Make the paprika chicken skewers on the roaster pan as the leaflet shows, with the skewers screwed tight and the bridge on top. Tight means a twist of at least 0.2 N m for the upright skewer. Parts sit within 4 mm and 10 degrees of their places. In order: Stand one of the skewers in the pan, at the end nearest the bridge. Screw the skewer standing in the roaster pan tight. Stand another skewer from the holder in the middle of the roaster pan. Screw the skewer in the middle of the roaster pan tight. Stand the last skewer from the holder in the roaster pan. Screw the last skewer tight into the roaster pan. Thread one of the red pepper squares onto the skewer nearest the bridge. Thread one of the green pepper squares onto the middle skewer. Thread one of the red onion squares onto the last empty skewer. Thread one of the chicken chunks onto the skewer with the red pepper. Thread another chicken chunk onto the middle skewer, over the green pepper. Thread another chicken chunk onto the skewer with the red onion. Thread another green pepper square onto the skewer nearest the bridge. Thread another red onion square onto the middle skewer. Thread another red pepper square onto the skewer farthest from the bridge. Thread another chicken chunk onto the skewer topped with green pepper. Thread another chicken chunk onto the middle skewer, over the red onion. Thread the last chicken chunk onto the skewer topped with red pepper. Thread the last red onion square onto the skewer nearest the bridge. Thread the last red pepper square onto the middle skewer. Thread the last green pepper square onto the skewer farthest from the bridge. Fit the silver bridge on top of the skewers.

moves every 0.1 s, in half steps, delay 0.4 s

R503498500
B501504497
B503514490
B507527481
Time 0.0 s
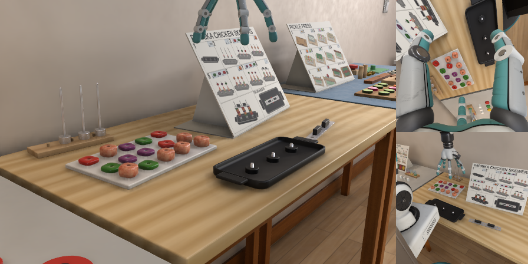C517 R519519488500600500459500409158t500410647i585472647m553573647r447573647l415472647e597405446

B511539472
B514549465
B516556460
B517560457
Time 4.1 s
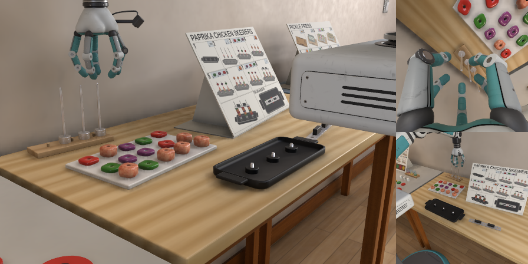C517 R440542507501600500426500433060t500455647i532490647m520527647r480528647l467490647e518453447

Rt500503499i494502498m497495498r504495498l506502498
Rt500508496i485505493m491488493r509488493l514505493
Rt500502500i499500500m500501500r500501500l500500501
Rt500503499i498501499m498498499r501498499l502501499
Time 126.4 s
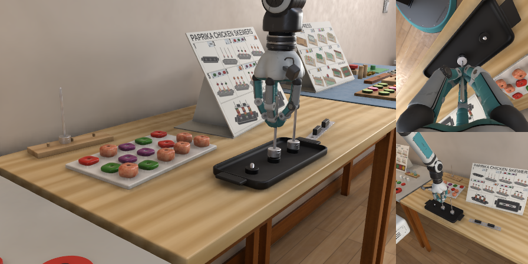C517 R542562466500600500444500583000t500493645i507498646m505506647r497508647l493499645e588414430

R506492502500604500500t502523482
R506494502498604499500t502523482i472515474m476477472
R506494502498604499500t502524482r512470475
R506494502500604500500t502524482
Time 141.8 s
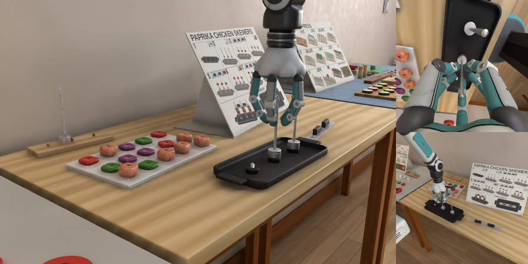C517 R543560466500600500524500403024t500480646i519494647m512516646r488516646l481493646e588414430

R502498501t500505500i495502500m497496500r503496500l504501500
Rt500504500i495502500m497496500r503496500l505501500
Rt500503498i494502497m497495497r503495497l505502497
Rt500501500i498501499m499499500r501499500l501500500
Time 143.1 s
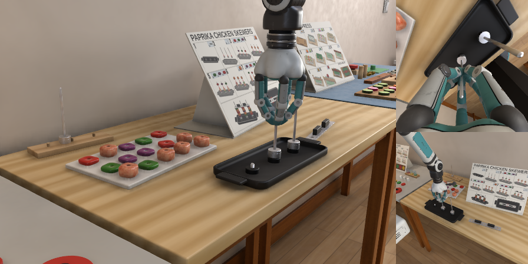C517 R543561466500600500560500420000t500492645i507498645m504506645r494506645l492497645e588414430

R502498501500608500500t500519486i474508478m484477478r518477477l527510477
R504498501500608500500t500520486i473508477m483476477r519476476l528510476
R504498501500606500500
R504498501500606500500
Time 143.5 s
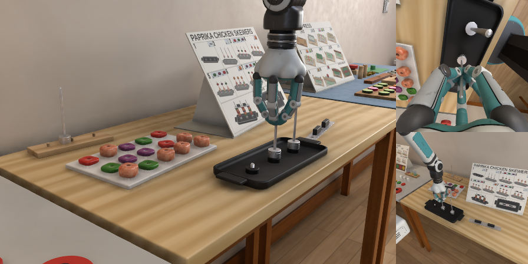C517 R543561466500600500508500400000t500492645i507498645m504506645r494506645l492497645e588414430

R503498503500608500500m483476476
R503498503500608500500
R504498501499606502500
R504498501499606502500
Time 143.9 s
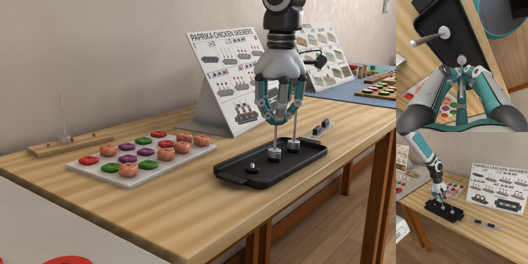C517 R543561466500600500435500424000t500492645i507498645m504507645r494506645l492498645e588414430

R504498501500608500500
R504498501498608499500
R504498501498606499500
R506498502500606500500
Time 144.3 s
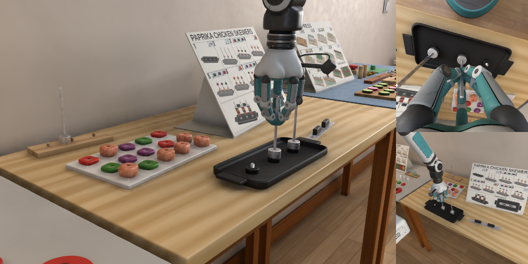C517 R543561466500600500400500494000t500492645i507499645m504507645r495506645l492498645e588414430

R506498502500608500500
R506498502500608500500
R506498502500606500500
R504498501500606500500t500520484i473509476m482477476l527511477
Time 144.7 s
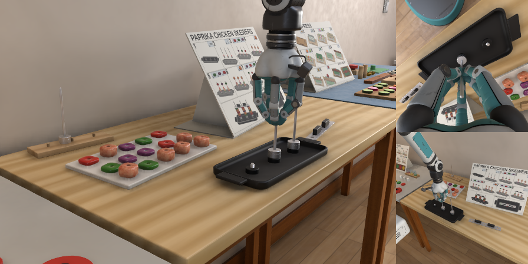C517 R542561466500600500426500567000t500492645i507498645m504506645r495506645l492498645e588414430

R504498501499604502500
R506498502499572502500
R506498502500530500500
hold
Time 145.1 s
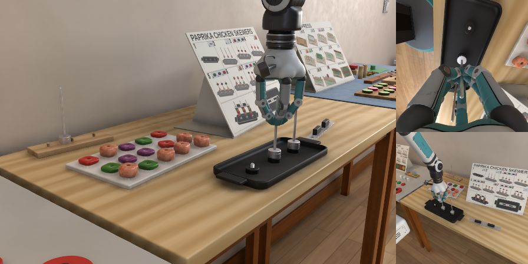C517 R542561466500600500496500600000t500492645i507498645m504506645r495506645l492497645e588414430

hold
Rt500518488i476507481m485480481r516479480l523510481
R504496499t500508495i489503493m493491493r507491492l511504493
Rt500499500i501500500m500500501r499500500l500500501
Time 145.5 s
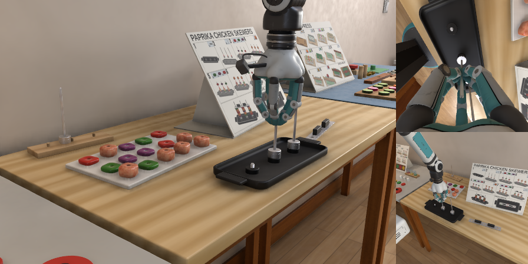C517 R542561466500600500538500593000t500492644i507499645m504506645r495506645l492497645e588414430

Rm500501500l499500500
Rr500501500
Rt500500499i500500499m500501499r500501500l500500499
Rt500499499i501500499m501501499r499502499l498500499
Rt500494500i507498500m504506500r496506500l494498500
R504498501t500490500i510496500m506508500r495507500l491497500
Rt500491501i509496501m505507501r496507501l493498501
Rt500496501i505497501l495499501
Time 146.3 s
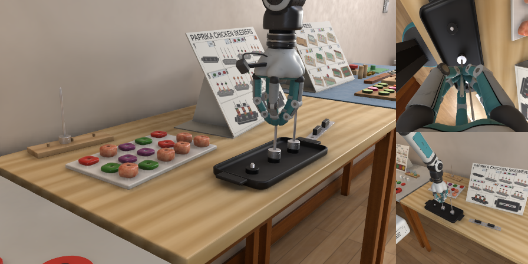C517 R543561466500600500537500593004t500489645i510498646m505508646r493508646l490497646e588414430

Rm502502501
Rt500500501
Ri500500501
R503498499500498500500
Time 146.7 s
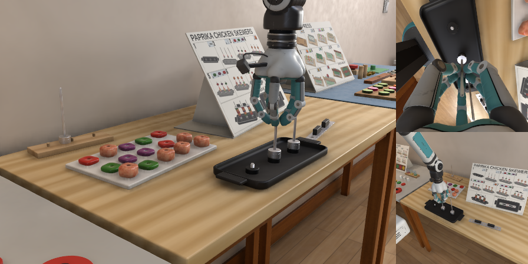C517 R543561466500600500537500593020t500481645i518495645m510515645r489514646l483494645e588414430

R503496499500464500500
R502496501500422500500
R502498501500400500500
R502498501500394500500
R502498501500394500500
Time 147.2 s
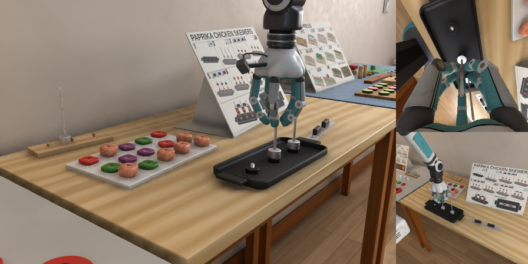C517 R543560466500600500534500594024t500480646i520494647m512516646r489516646l481494646e588414429

R502498501500394500500
R504498501500392500500
R504498501500392500500
R503498499500394500500
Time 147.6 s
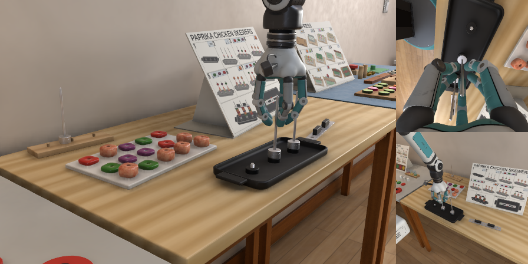C517 R543560466500600500471500596024t500480646i520494647m512516646r489516646l481494646e588414429

R503498499500394500500
R503498499500394500500
R502498501500394500500
R502498501500394500500
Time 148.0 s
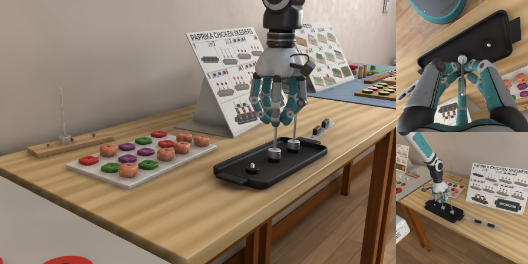C517 R543560466500600500411500546024t500480646i520494647m512516646r489516646l481494646e588414430

R502498501500394500500
R503498499500392500500
R503498499501392503500
R504498501501394503500
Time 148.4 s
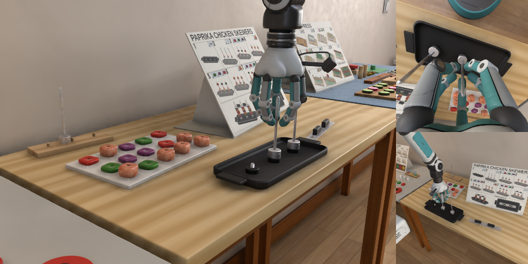C517 R543560466500600500405500469024t500480646i520494647m512516646r489516646l481494646e588414429

R504498501500394500500
R502498501501394498500
R502500501500394500500
R503500499500396500500i498500500
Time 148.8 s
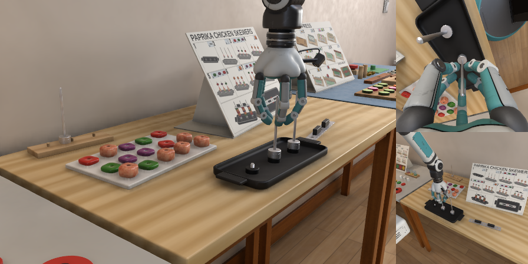C517 R543560466500600500455500410024t500480646i520494647m512516646r489516646l481494646e588414429

R503498499500428500500t500504501i495501500m498497501r502497501l503501501
R503498499t500508501i495502500m496494501r504494501l506502501
R504500501499494502500t500506500i494502499m494492500r503496500l509503500
R504500501t500506499i494502499m497495499r504495499l506501499
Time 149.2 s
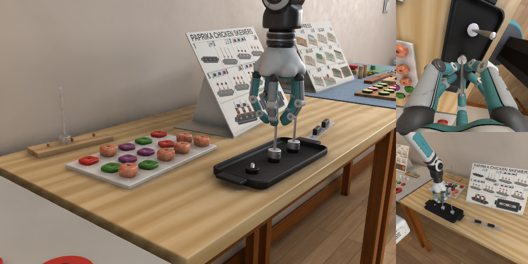C517 R543560466500600500532500405024t500480646i520494647m512516646r489516646l481494646e588414430

Ri497501499l503500499
Rt500507496i492502495m496494495r506492495l507502495
Rt500502500i498501500m499498500r501498500l502501500
Rt500503498i496501498m498497498r502496497l504501498
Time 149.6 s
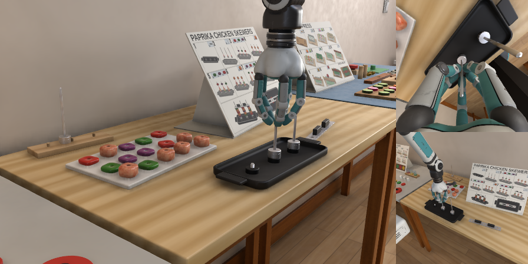C517 R543560466500600500561500421014t500486647i515495647m509512647r491512647l485496647e588414430

Rt500507496i490503494m494492494r507491493l510503494
Rt500502500i499500500m499499500r500501500l499499500
Rt500503501i497501501
R504498501502504501500t500498501m503502501
R502498501500536500500t500498500i495501500m502501500
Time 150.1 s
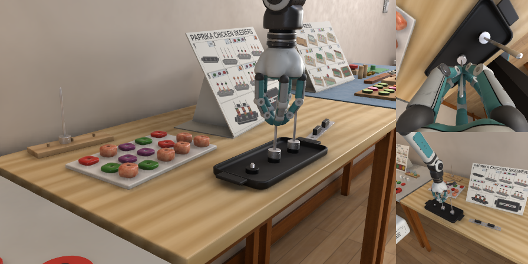C517 R543560466500600499561500421005t500490646i510497646m505508645r493508645l490498646e588414430

R503498499500578500500i492502501
R502500501500600500500t500508496i488504495m496492496r505494496l507502496
R502500501500606500500t500518490i478507483m488482487r512483487l519506487
R502498501500608500500t500504500i496501499m499497500r502498500l502501501
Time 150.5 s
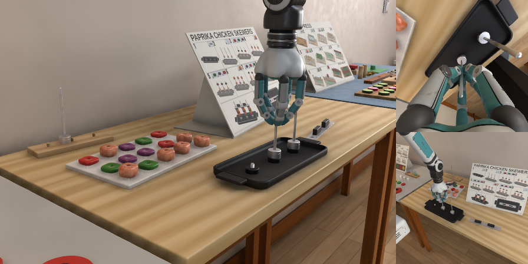C517 R543560466500600500557500418007t500489647i511497648m506510646r493510646l488497646e588414430

R502498501500606500500t500502501i497500500m502502502r499501501l497498502
R502496501499606502500t500506496i484505490m494491493r506490493l509502494
R502500501499606502500t500516488i471509477m485481482r513479482l521506483
R502500501500608500500t500521483i463511467m480475474r517473474l528508476
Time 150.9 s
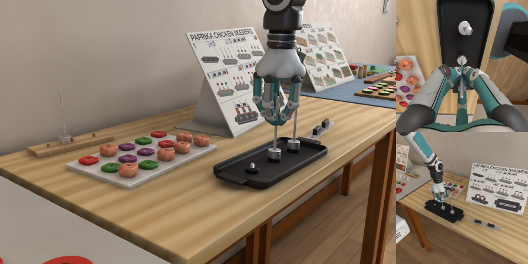C517 R543561466500600500478500402002t500493645i507498648m505508645r495509646l491498645e588414430

R502496501500608500500i465512469m481476475l526507478
R502496501500606500500r515474476l525507480
R501496503499606502500
R501496503499606502500i465511469
